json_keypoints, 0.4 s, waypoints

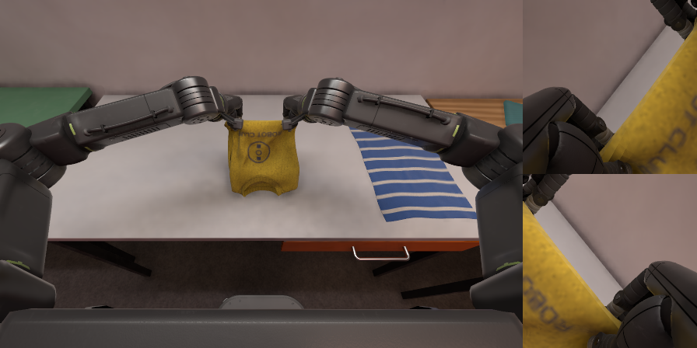R 572 -74 1006, 20 7 -98, 93 31 21, 3, tips 13 25 105, 19 41 105, 3 40 106, -11 39 102, -24 40 92. L 574 68 1005, 19 -7 -98, -92 33 -20, 3, tips 13 -24 104, 18 -40 105, 2 -39 106, -11 -39 103, -24 -40 92. Base. Head 0 54. Camera 127 0 1389, 58 0 -82, 0 -100 0
{"right": {"points": [548.2, -81.9, 1123.3, 560.9, -77.4, 1003.5, 582.4, -70.3, 1008.2], "thumb": [13.3, 25.0, 104.8], "index": [18.5, 41.2, 105.2], "middle": [2.5, 40.3, 106.1], "ring": [-11.1, 38.8, 102.1], "little": [-23.6, 39.8, 91.8]}, "left": {"points": [551.1, 75.9, 1122.9, 563.2, 71.8, 1003.0, 584.2, 64.3, 1007.6], "thumb": [13.2, -24.1, 104.3], "index": [18.1, -39.8, 104.8], "middle": [1.9, -39.3, 105.9], "ring": [-11.1, -38.7, 102.6], "little": [-23.6, -40.2, 92.1]}, "base": [0.0, 0.0, 0.000], "head": [0.002, 0.950]}

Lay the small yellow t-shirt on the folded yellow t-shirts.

{"right": {"points": [663.9, -74.1, 1048.1, 650.8, -78.8, 928.4, 669.9, -72.4, 927.8], "thumb": [16.1, 53.8, 92.2], "index": [15.1, 24.0, 96.8], "middle": [4.5, 30.5, 100.5], "ring": [-10.9, 38.1, 101.7], "little": [-23.4, 40.5, 91.8]}, "left": {"points": [667.1, 65.2, 1047.4, 653.4, 70.7, 927.9, 672.2, 63.9, 927.1], "thumb": [15.6, -52.4, 93.3], "index": [15.3, -24.5, 97.3], "middle": [4.3, -31.6, 100.9], "ring": [-10.8, -37.8, 102.1], "little": [-23.5, -41.0, 92.1]}, "base": [-0.1, 0.0, 0.000]}
